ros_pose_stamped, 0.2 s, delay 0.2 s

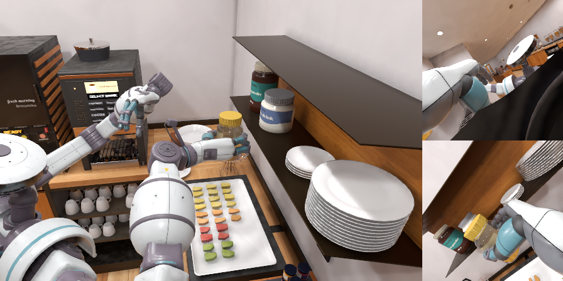R 571 -443 658, 94 28 -18, 28 -96 -1, 74, tips 20 10 153, 29 105 155, 5 106 155. L 479 -75 605, -60 -22 -77, 72 26 -64, 100, tips 22 2 154, 30 -118 155, 6 -118 155. Camera -111 -856 1110, 70 50 -51, 58 -81 1
right_pose: {position: {x: 0.5712, y: -0.4431, z: 0.6575}, orientation: {x: -0.760, y: -0.106, z: -0.634, w: 0.096}}
right_gripper: {position: 0.0744}
right_thumb: {thumb_x: 0.0196, thumb_y: 0.0104, thumb_z: 0.1533}
right_index: {index_x: 0.0288, index_y: 0.1048, index_z: 0.1547}
right_middle: {middle_x: 0.0052, middle_y: 0.1056, middle_z: 0.1547}
left_pose: {position: {x: 0.4787, y: -0.0752, z: 0.6054}, orientation: {x: -0.541, y: -0.769, z: 0.279, w: 0.193}}
left_gripper: {position: 0.0995}
left_thumb: {thumb_x: 0.0216, thumb_y: 0.0020, thumb_z: 0.1535}
left_index: {index_x: 0.0300, index_y: -0.1176, index_z: 0.1548}
left_middle: {middle_x: 0.0059, middle_y: -0.1183, middle_z: 0.1546}

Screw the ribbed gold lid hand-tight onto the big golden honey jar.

right_pose: {position: {x: 0.5861, y: -0.5059, z: 0.7025}, orientation: {x: -0.765, y: 0.012, z: -0.644, w: -0.010}}
right_gripper: {position: 0.0597}
right_thumb: {thumb_x: 0.0256, thumb_y: 0.0454, thumb_z: 0.1483}
right_index: {index_x: 0.0290, index_y: 0.0832, index_z: 0.1526}
right_middle: {middle_x: 0.0052, middle_y: 0.0944, middle_z: 0.1534}
left_pose: {position: {x: 0.4768, y: -0.0725, z: 0.6065}, orientation: {x: -0.541, y: -0.769, z: 0.280, w: 0.192}}
left_gripper: {position: 0.0999}
left_thumb: {thumb_x: 0.0220, thumb_y: 0.0021, thumb_z: 0.1534}
left_index: {index_x: 0.0299, index_y: -0.1183, index_z: 0.1548}
left_middle: {middle_x: 0.0059, middle_y: -0.1181, middle_z: 0.1546}
